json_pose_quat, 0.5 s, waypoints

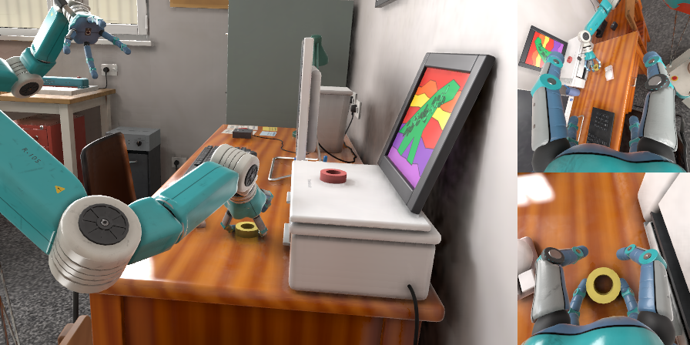R 571 -329 30, 56 44 -70, 4 -86 -51, 63, tips 0 -37 122, 32 0 121, 0 39 122, -40 0 122. L 420 91 360, -1 -83 -55, -100 3 -2, 126, tips 0 73 123, 73 0 123, 0 -73 123, -73 0 123. Camera 5 -1009 384, 63 73 -28, 76 -64 4
{"right": {"position": [0.571, -0.329, 0.030], "rotation": [0.258, -0.921, 0.061, -0.286], "gripper": 0.063, "thumb": [0.000, -0.037, 0.122], "index": [0.032, 0.000, 0.121], "middle": [0.000, 0.039, 0.122], "ring": [-0.040, 0.000, 0.122]}, "left": {"position": [0.420, 0.091, 0.360], "rotation": [0.335, 0.612, -0.633, 0.336], "gripper": 0.126, "thumb": [0.000, 0.073, 0.123], "index": [0.073, 0.000, 0.123], "middle": [0.000, -0.073, 0.123], "ring": [-0.073, 0.000, 0.123]}}

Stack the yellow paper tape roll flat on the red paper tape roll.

{"right": {"position": [0.570, -0.329, 0.031], "rotation": [0.259, -0.920, 0.061, -0.286], "gripper": 0.064, "thumb": [0.000, -0.038, 0.123], "index": [0.039, 0.000, 0.123], "middle": [0.000, 0.039, 0.123], "ring": [-0.038, 0.000, 0.123]}}
